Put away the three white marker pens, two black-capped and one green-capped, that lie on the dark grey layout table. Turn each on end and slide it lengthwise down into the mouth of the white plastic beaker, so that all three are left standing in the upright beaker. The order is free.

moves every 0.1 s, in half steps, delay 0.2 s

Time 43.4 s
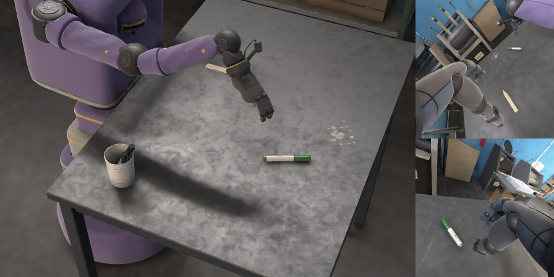C546 R530794559521598503536495407045t516510605i526570607m507570607e442780599 L487754657499600500410499543083t517511604i526408607m507408607e490729736

hold
hold
hold
R495498502
R493498501
hold
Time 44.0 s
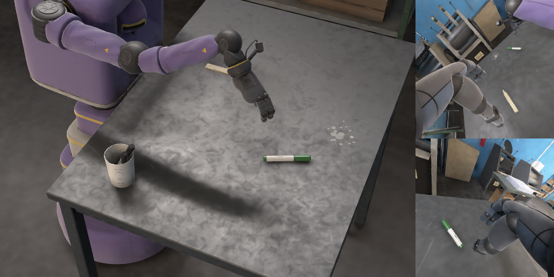C546 R530794559521598503536495407045t516510605i526570607m507570607e443779599 L487754657499600500410499543083t517511604i526408607m507408607e490730736

hold
hold
R497502501 L498502504
R497514501e507516505 L499514502e509524495
R497532501e509542504 L502530501e513544490
R499548502e512560503 L502546501e515554491
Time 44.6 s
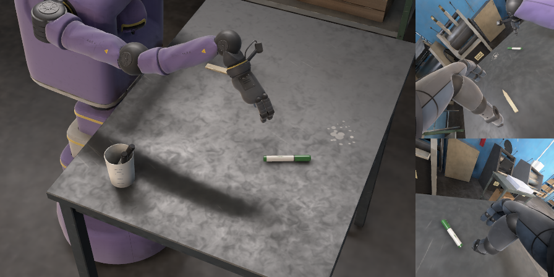C546 R530794558521598503536495407045t516510605i526570607m507570607e442780599 L487754657499600500410499543083t517511604i526408607m507408607e490730737

R499550502e511562500 L500550500e516554494
R497544503e509558499 L497544503e514550493
R494536504e511552500 L497538503e511546494
R497532503e511546500 L497532503e511542494
R498534504e511548500 L497534503e511542494
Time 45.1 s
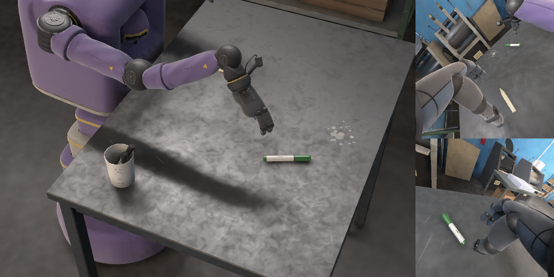C546 R530807558521598503536495407045t516510605i526570607m507570607e444796599 L487766657499600500410499543083t517511604i526408607m507408607e494742735

R497534503e513550501 L497534503e511542494
R494526504e514548504 L497528503e509540493
R494510504e516534504 L496514505e505532493
Re511512505 L494502504
R497494503
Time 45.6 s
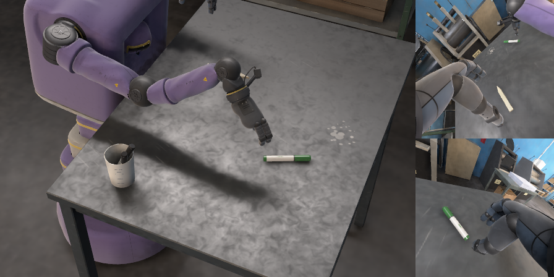C546 R530816558521598503536495407045t516510605i526570607m507570607e447811598 L487776657499600500410499543083t517511604i526408607m507408607e497753733

L497496503
hold
hold
R508508501
R515518500497502501500t501501500i500499500m500499500
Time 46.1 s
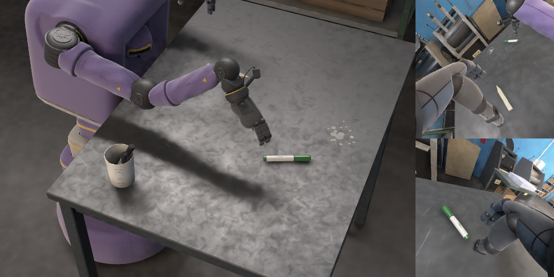C546 R529816558521598503536495407045t516510605i526570607m507570607e448813599 L486776657500600500410500543083t517511604i526408607m507408607e496754733

R522536499497504503500
R526554496497504503500
R523560497497502503500t500505500i500497500m500498500
R516560498497502501500t500501500i500499500m500499500
R506550500t500504500i500497500m500498500
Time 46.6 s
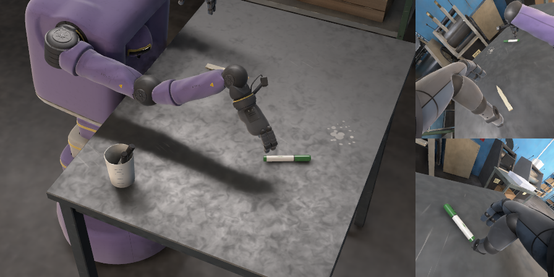C546 R534825557519598501535494406043t517510605i526570607m507570607e450811601 L487776657499600500410499543083t517511604i526408607m507408607e496755733

R501542503t500499500i500500499m500500499
R501526503500500500500i500500499m500500499
R498514504i500501500m500501500
hold
R497502503
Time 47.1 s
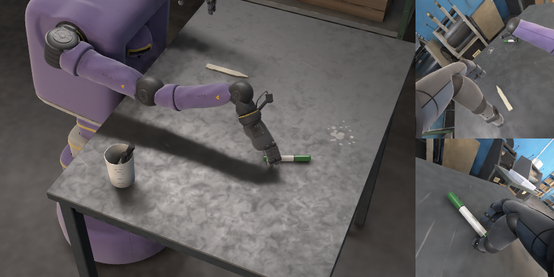C546 R537838557518598500534494406040t517513605i526568606m507568606e450813603 L487776657499600500410499543083t517511604i526408607m507408607e497755733

hold
hold
R495502502504500500500t500500501
R495502502510500498500t500504500i500497500m500498500
Rt501509499i500494499m500497499
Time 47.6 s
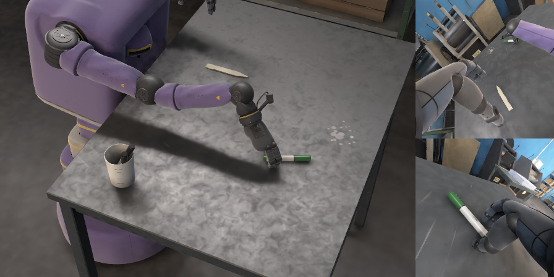C546 R538838557519598500534493406041t517512605i526569606m507569606e450813604 L487776657499600500410500543083t517511604i526408607m507408607e497755733

Rt501514498i500490498m500495499
Rt501515498i500489498m500494499
Rt501511498i500490498m500495500
Rt501508498i500491498m500496500
Rt500506498i500491498m500496500
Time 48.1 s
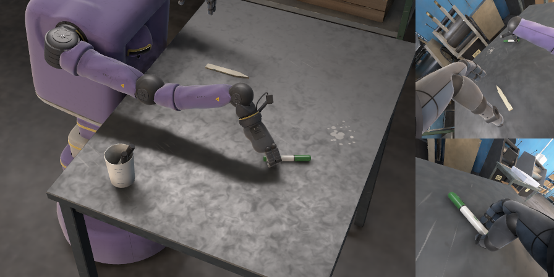C546 R538838557520598504534497406022t517525604i526562605m507562605e450812603 L487776657499600500410499543083t517511604i526408607m507408607e497755733

Rt500505499m500497500
Rt500506499i500492498m500497500
Rt500507498m500497500
Rt500508498
Ri500492498m500497500
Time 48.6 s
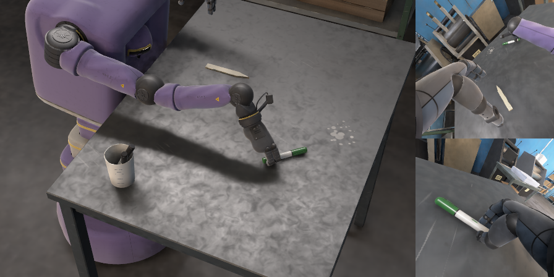C546 R538838557520598504534497406012t518529604i526557605m507557605e450812603 L487776657499600500410499543083t517511604i526408607m507408607e497755733

R495492502
R495482502t500509498m500496500
R488456503497498501500t500508498i500493498m500497500
R477428503495494502500t500506499i500495499m500498500
R464418502486488507500t500506498
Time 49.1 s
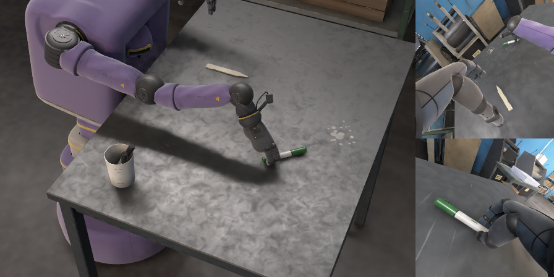C546 R538837557519598504534497406011t517529604i526556606m507556606e450812603 L487776657499600500410499543083t517511604i526408607m507408607e497755733

R456418501477482512500t500507498i500494498m500497499
R455430503474478515500t500508498i500493498
R458440502474478515500t500510497i500492497m500496499
R456446501472478514500t501511496i500491497m500496499
R452448501470476514500t500508497i500494498m500497499
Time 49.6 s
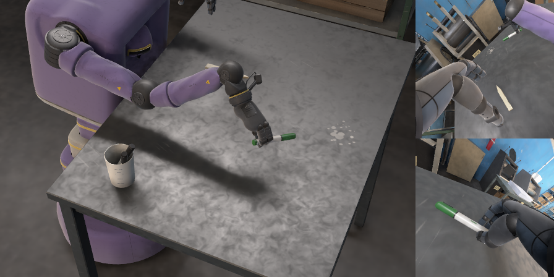C546 R529818556512599491546487412011t517529605i526556606m507556606e447814599 L487776657499600500410499543083t517511604i526408607m507408607e496755733

R447448502472476514500
R444446504473478512500t500507498
R440446503472478510500t500509497i500493498
R435448501471476512500i500494498e461506458
R429448498471476512500t500510497i500493498e456502455
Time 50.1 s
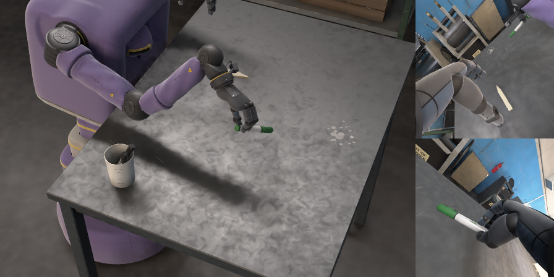C546 R515804556504594467566472430011t518529605i526555606m507555606e441818591 L487776657499600500410499543083t517511604i526408607m507408607e497755733

R427450497472478510500t500511496i500492497m500497499
R423454498472478510500t500512496m500496499
R417456495472476510500t500510497
R417458495472476510500t500511497
R419460496472476510500t500512496i500491497
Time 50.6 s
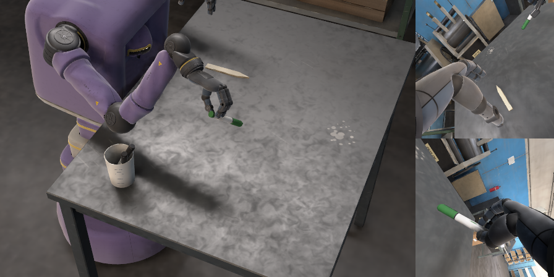C546 R496791554505582443582464456010t518529604i526555606m507555606e429819579 L487776657499600500410499543083t517511604i526408607m507408607e497755733

R421460497472476510500m500496499
R424464496473476508500
R422466493473476508500
R422470493474476511500t500510497i500492497
R425474492474476511500t499508498i500494498m500497499
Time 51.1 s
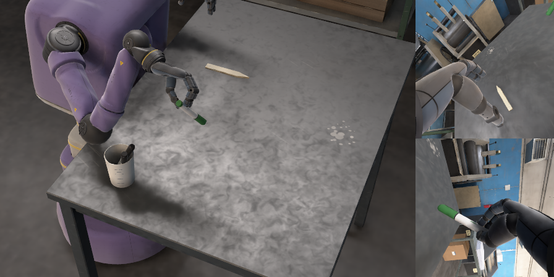C546 R475780552515565425592463486010t518530605i526555606m507555606e411820569 L487776657499600500410499543083t517511604i526408607m507408607e497755733

R427478493475474509500
R431482493475474509500
R437484491475474509500
R440488492475472509500
R443494491476472510500
